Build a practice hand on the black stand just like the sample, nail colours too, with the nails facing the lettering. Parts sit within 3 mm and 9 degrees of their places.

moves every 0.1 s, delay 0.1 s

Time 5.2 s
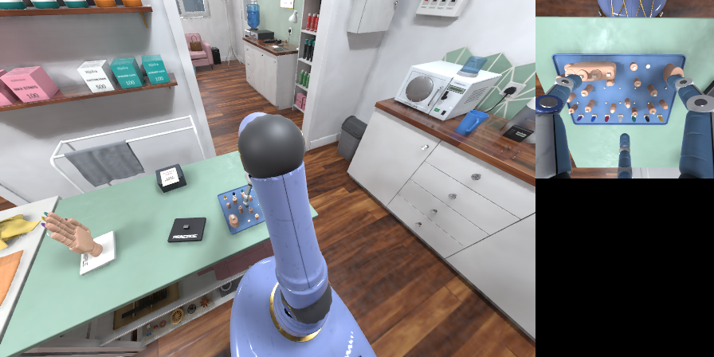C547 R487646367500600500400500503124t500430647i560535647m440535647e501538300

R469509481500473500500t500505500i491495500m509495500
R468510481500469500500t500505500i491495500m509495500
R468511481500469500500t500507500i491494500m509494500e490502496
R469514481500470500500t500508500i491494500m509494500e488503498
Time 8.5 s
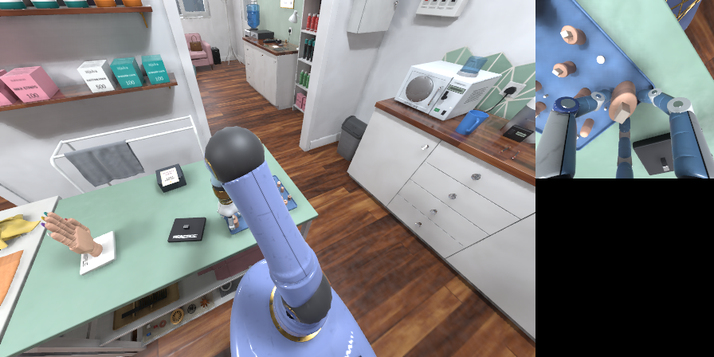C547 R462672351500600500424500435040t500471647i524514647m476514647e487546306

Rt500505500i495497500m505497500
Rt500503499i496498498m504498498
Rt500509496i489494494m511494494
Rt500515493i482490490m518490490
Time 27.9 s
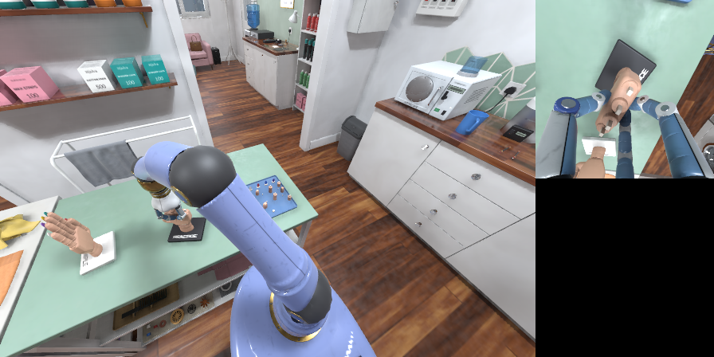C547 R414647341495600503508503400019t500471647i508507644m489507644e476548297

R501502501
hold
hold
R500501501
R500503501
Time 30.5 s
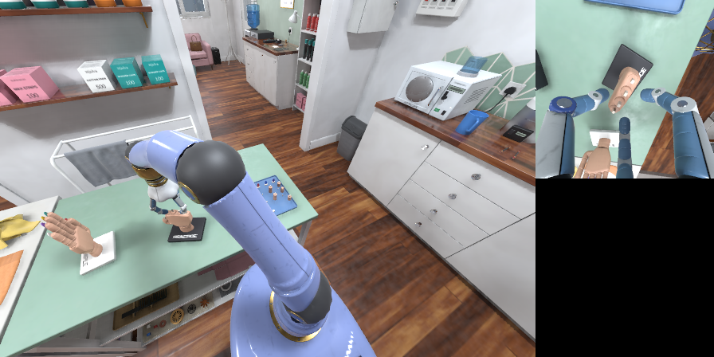C547 R416634344495600504504504400050t500467647i529517646m471516647e481545296

R526498522498531500500t500505500i496498500m504497500e504498501
R523503519498534500500t500504500i496498500m504497500
R520507516498534499500t500502499i498499499m503498499
R519508516498535500500t500507498i492495497m509495497
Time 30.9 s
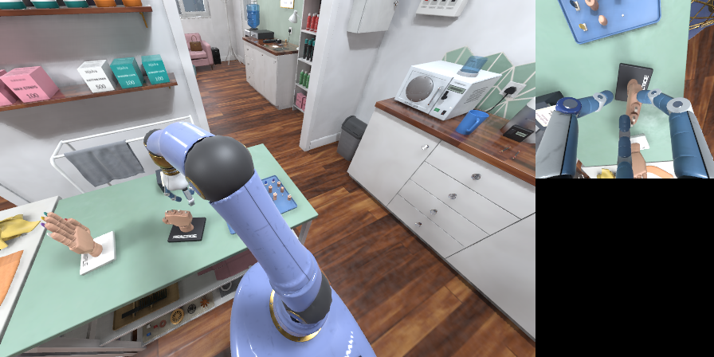C547 R427633353496600503458501409037t500474646i523514646m477513647e484544297

R518509515498534500500t500501500i499499500m502499500
R518510515499534500500t500505499i493496498m507496498
R518512515499534500500t500498502i502501502m497502502
R518513514499535500500t500498501m497502501
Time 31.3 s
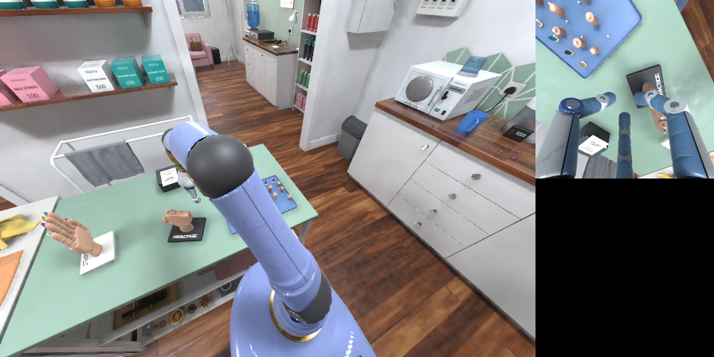C547 R435637359497600502420499441026t500478645i518510645m483510645e483545299

R518513513499535499500t500497501e492505503
R517513513499534499500e491506503
R516513513499534500500e492506504
R517513514499534500500
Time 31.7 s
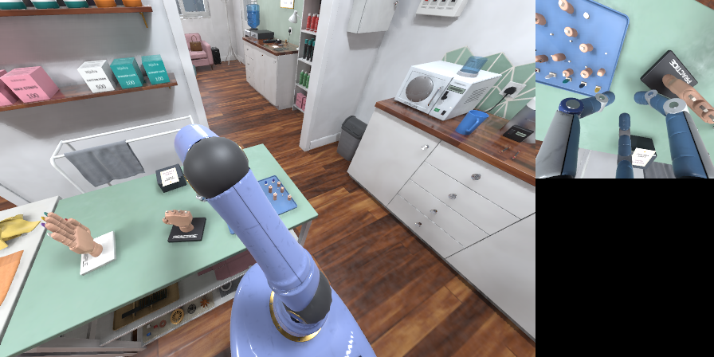C547 R442643365498600501401499487033t500475647i521512647m479512646e480547300

R517513514499534500500
R517513515499534500500
R517514515500535500500
R517515514500534499500
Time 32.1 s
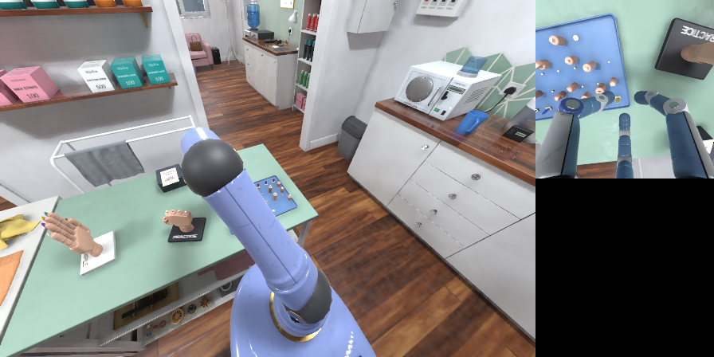C547 R449648371499600500407499536033t500475647i521512647m479512646e478550304

R519519515499533499500
R520523517500531499500
R519526516500523500500e491516514
R516525513500513500500
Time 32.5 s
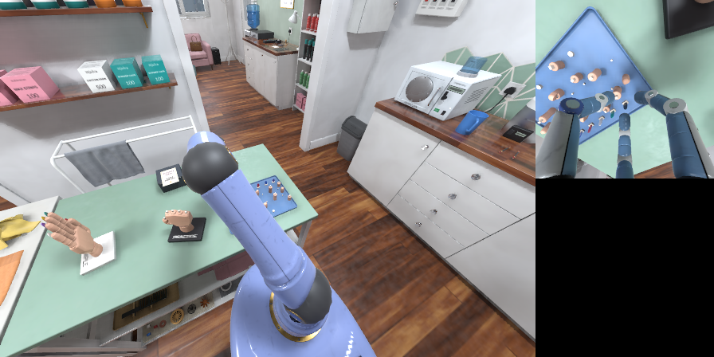C547 R456656377500600500430500571033t500475647i521512647m479512646e475554308

R510519508
R505513503
R501507500
hold
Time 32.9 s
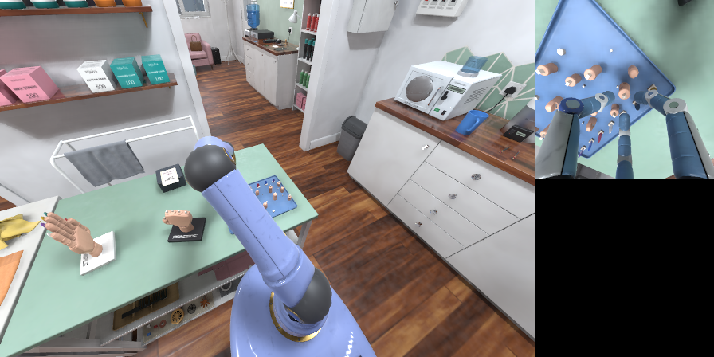C547 R461664380500600500439500579033t500475647i521512647m479512646e473559312

hold
hold
R500504500500503500500
R499509500501506500500
R499515500501507500500
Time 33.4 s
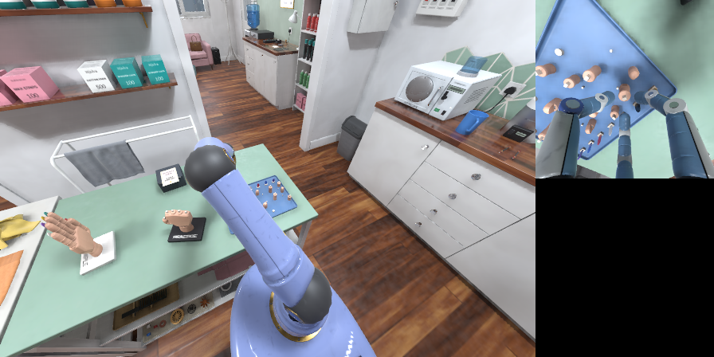C547 R461666380500600500441500580033t500475647i521512647m479512646e472560313

R499518499500505500500
R500517499500503500500
R500513500
R500506500
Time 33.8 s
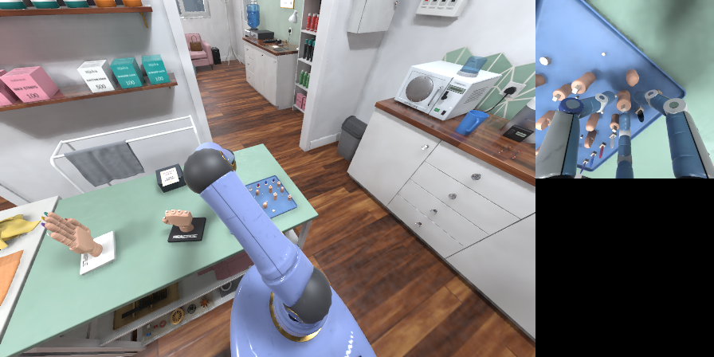C547 R460672380500600500446500584033t500475647i521512647m479512646e471563314

hold
hold
Rt500503500i498499500m502499500
Rt500505500i496497500m504498500
Rt500505500i496497500
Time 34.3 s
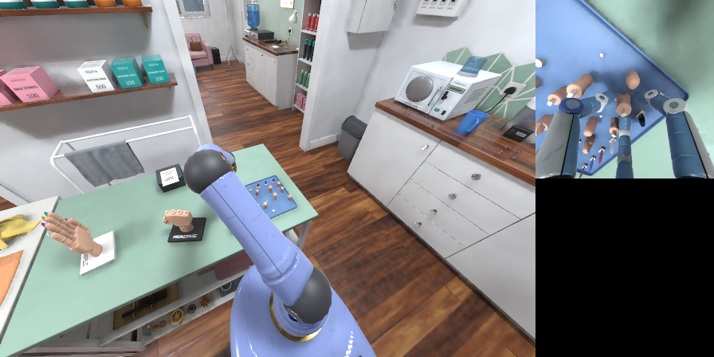C547 R460674380500600500446500584031t500477647i520512647m479512646e470563315

Rt500505500i495497500m504498500
Rt500505500i495498500m504498500
Rt500505500i495498500m504498500
Rt500503500i495497500m504497500
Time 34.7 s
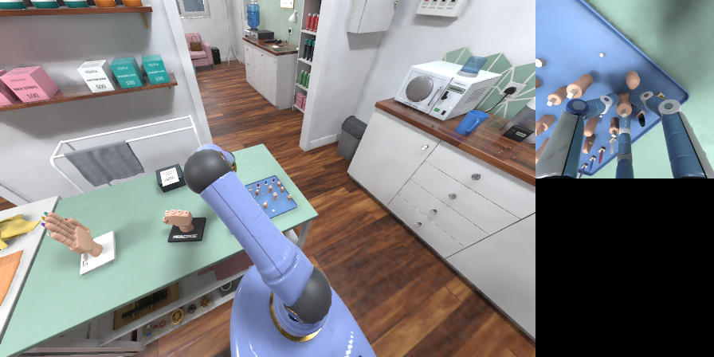C547 R460674380500600500446500584019t500483647i515509647m484510647e470563315

Rt500502499i498499499m502499499
Rt500505497i494496496m506496496
Rt500509496i490494494m510494494
Rt500509496i489494494m511493494
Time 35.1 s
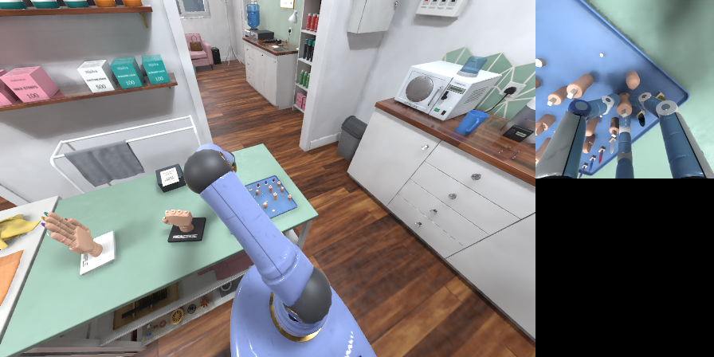C547 R460674380500600500446500584017t500484647i513508647m485509646e470563315

R501495500
R501488500
R500481500
R500477501
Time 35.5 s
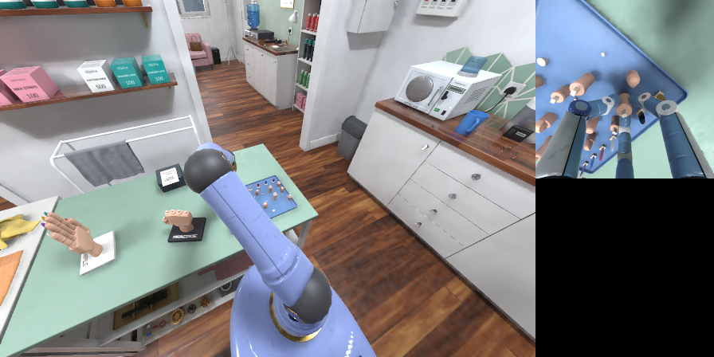C547 R460670380500600501446500584016t500484646i513507646m485509646e471561313

R501480501
R501486500
R500493500
hold
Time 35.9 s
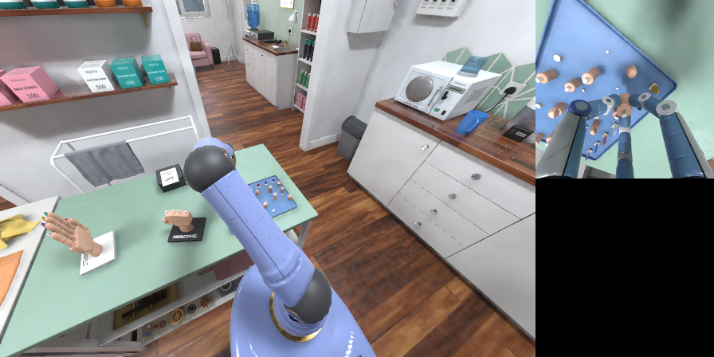C547 R461664380500600501446500584016t500484646i513507646m485509646e473559312

hold
hold
R497497497
R492493494
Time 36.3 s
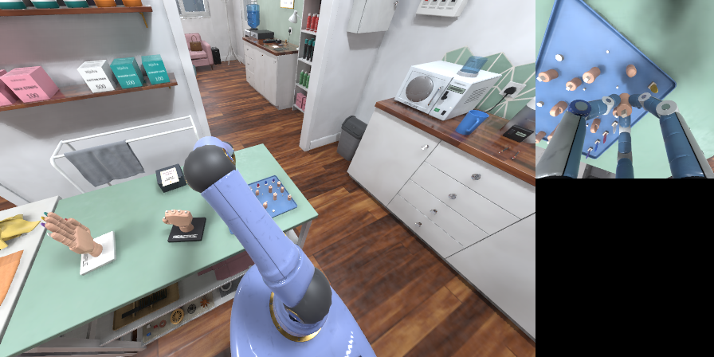C547 R460663380500600500446500584016t500484646i513507646m485509646e473558311

R484487490e494497488
R476481487
R467474482
R462468478
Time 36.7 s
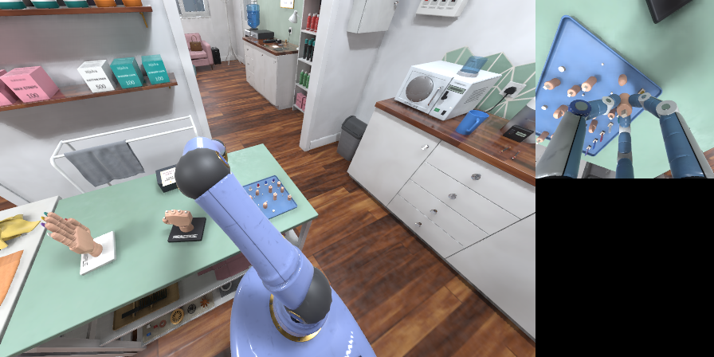C547 R451655375500600501446500584016t500484646i513507646m485509646e471556304

R457464475
R455463473
R454465472499501500500
R453469471e491501482
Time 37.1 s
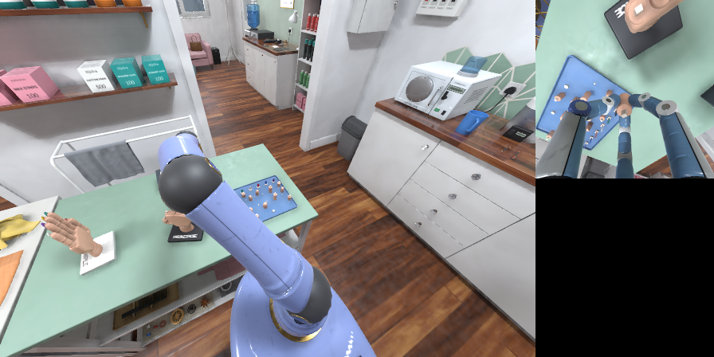C547 R435642365500600501446499584016t500484646i513507646m485509646e470553297

R452472471e488505484
R452476471e487508487
R454485472
R457495474499500501500
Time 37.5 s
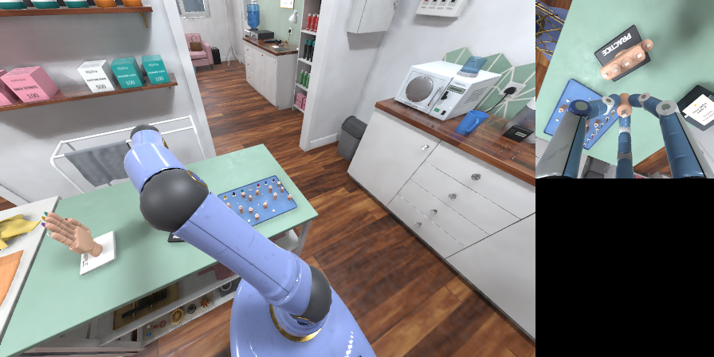C547 R413630352501600501447500585016t500484646i513507646m485509646e464556290

R461509477
R467520480
R477527486
R488528492
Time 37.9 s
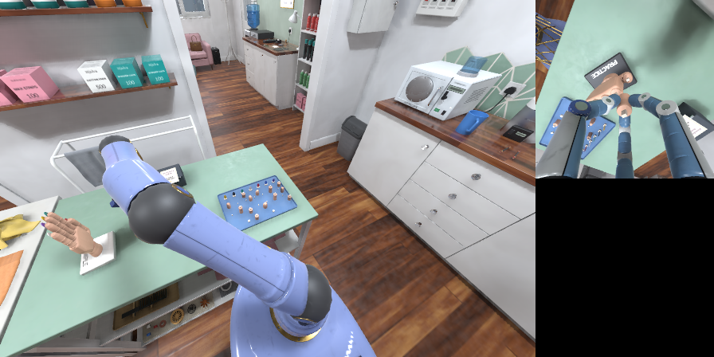C547 R399637343500600500447500585016t500484646i513507646m485509646e458563289

R496524497
R499518499
R500510500
R500506500
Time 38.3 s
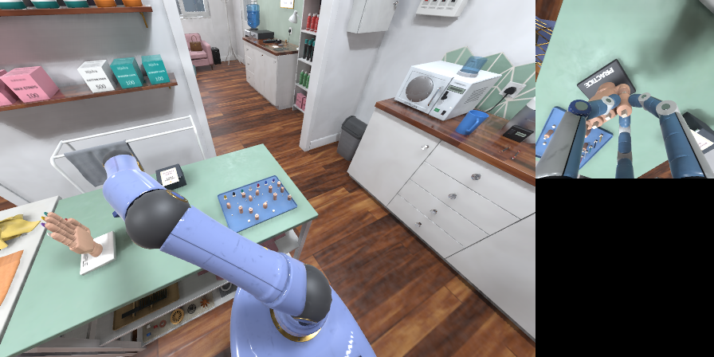C547 R398645342500600500447500585016t500484646i513507646m485509646e456565288

hold
hold
hold
R501501500
R501503500
